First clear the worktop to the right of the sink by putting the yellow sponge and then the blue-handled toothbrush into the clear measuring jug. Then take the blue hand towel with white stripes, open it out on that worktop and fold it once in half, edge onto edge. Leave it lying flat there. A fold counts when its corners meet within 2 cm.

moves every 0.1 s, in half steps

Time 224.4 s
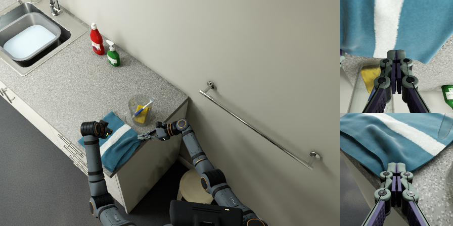C559 R483869433408538490489500599000e565832364 L444854433521588542412498548000e446845338

L535504384487522502500
L532514395489518504500
L529518400490516502500
L526522413492514503500
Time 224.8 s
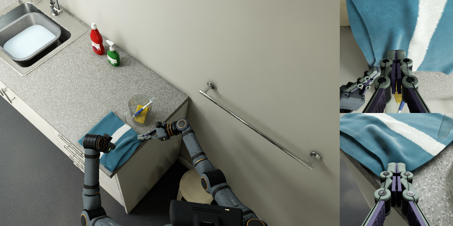C559 R483869433408538490489500599000e565832364 L450855411522591534419498558000e438849325

L521522428493512502500
L515520447494508500500
L510514461494506500500
L506508476
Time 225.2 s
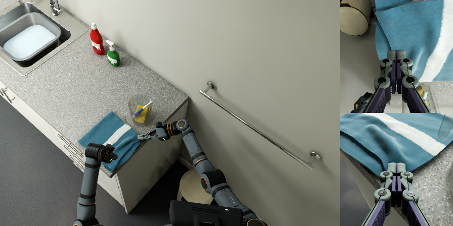C559 R483869433408538490489500599000e565832364 L453859401523593530422499562000e433849315

hold
hold
hold
L501508496
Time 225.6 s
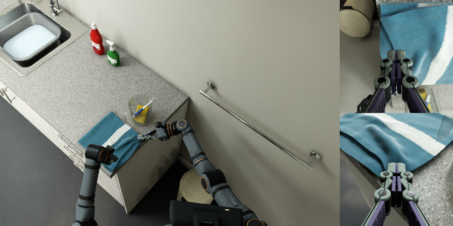C559 R483869433408538490489500599000e565832364 L453860400523593529422500563000e432848314

L501520493
L498530490
L496532489
L498530490
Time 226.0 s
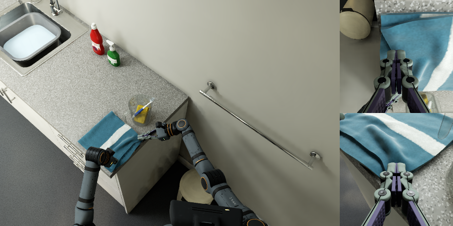C559 R483869433408538490489500599000e565832364 L452865399523593529422500563000e431849311

L498526490
L499520492
L500512494
L500506494
